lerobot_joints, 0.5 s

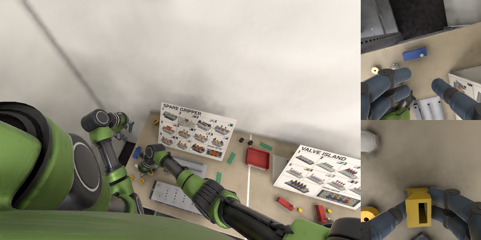R joints -61 22 49 43 -70 84, 258 251 22, 0 0 -100, 79 -61 0, 12, tips 0 -15 144, 12 15 146, -12 14 146. L joints 40 -12 128 34 -92 129, 365 384 243, 0 0 -100, 95 -33 0, 24, tips 0 21 146, 12 -19 146, -12 -20 147. Torso joints 844. Base. Head 16 59. Camera 98 21 974, 49 14 -86, 28 -96 0
{"right_j1.pos": -61.4, "right_j2.pos": 21.9, "right_j3.pos": 49.3, "right_j4.pos": 42.6, "right_j5.pos": -69.9, "right_j6.pos": 84.4, "right_grip.pos": 10, "right_thumb_x.pos": 0.0, "right_thumb_y.pos": -14.6, "right_thumb_z.pos": 143.6, "right_index_x.pos": 11.5, "right_index_y.pos": 15.5, "right_index_z.pos": 145.9, "right_middle_x.pos": -11.5, "right_middle_y.pos": 13.8, "right_middle_z.pos": 146.3, "left_j1.pos": 40.5, "left_j2.pos": -11.8, "left_j3.pos": 127.8, "left_j4.pos": 33.7, "left_j5.pos": -92.3, "left_j6.pos": 129.2, "left_grip.pos": 19, "left_thumb_x.pos": 0.0, "left_thumb_y.pos": 21.4, "left_thumb_z.pos": 145.8, "left_index_x.pos": 11.5, "left_index_y.pos": -19.5, "left_index_z.pos": 146.2, "left_middle_x.pos": -11.5, "left_middle_y.pos": -19.6, "left_middle_z.pos": 146.9, "t1.pos": 843.6, "forward.pos": 0.0, "left.pos": 0.0, "turn_left.pos": 0.0, "pan.pos": 16.1, "tilt.pos": 58.9}

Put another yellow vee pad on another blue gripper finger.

{"right_j1.pos": -61.2, "right_j2.pos": 17.4, "right_j3.pos": 64.0, "right_j4.pos": 40.5, "right_j5.pos": -75.1, "right_j6.pos": 94.6, "right_grip.pos": 0, "right_thumb_x.pos": 0.0, "right_thumb_y.pos": 12.1, "right_thumb_z.pos": 128.9, "right_index_x.pos": 11.5, "right_index_y.pos": -7.6, "right_index_z.pos": 135.2, "right_middle_x.pos": -11.5, "right_middle_y.pos": -10.5, "right_middle_z.pos": 133.8, "left_j1.pos": 33.0, "left_j2.pos": -7.0, "left_j3.pos": 118.9, "left_j4.pos": 30.6, "left_j5.pos": -85.2, "left_j6.pos": 132.8, "left_grip.pos": 25, "left_thumb_x.pos": 0.0, "left_thumb_y.pos": 26.1, "left_thumb_z.pos": 145.9, "left_index_x.pos": 11.5, "left_index_y.pos": -25.3, "left_index_z.pos": 146.8, "left_middle_x.pos": -11.5, "left_middle_y.pos": -25.4, "left_middle_z.pos": 146.9, "t1.pos": 843.6, "forward.pos": 0.1, "left.pos": 0.1, "turn_left.pos": 0.0, "pan.pos": 16.1, "tilt.pos": 58.9}
